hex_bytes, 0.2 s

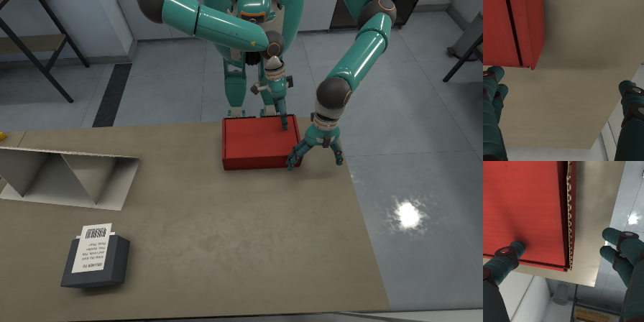R 116 614 542, 22 95 -23, -3 25 97, 88, tips 0 -54 146, 12 52 147, -12 51 147. L 196 621 361, 1 98 -21, 100 0 5, 126, tips 0 75 146, 12 -75 146, -12 -74 146. Base. Camera 1491, -3 86 51, 100 4 0

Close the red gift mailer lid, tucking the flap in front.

8058078238008008004FA800800800800800800800800800800800800800800800003800800800800800800800800800800800800
